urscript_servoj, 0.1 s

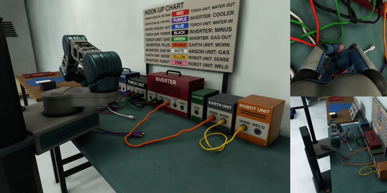R joints 54 -129 65 75 63 54 173, 434 121 26, 38 -58 -72, -84 -55 0, 8, tips 0 -11 158, -12 0 129, 0 16 156, 23 0 97. Torso joints 593. Base. Camera -315 -672 391, 78 57 -28, 58 -81 -2
servoj([0.9385, -2.2502, 1.1393, 1.3160, 1.0974, 0.9492, 3.0261])
rq_move(242)
set_thumb([0.000, -0.011, 0.158])
set_index([-0.012, 0.000, 0.129])
set_middle([0.000, 0.016, 0.156])
set_ring([0.023, 0.000, 0.097])
set_torso([0.593])
set_base([0.000, 0.000, 0.0000])

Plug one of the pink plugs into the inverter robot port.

servoj([0.9494, -2.2424, 1.1390, 1.3178, 1.0953, 0.9481, 3.0272])
rq_move(255)
set_thumb([0.000, -0.002, 0.153])
set_index([-0.013, 0.000, 0.129])
set_middle([0.000, 0.006, 0.152])
set_ring([0.024, 0.000, 0.099])
set_base([-0.002, 0.000, 0.0145])
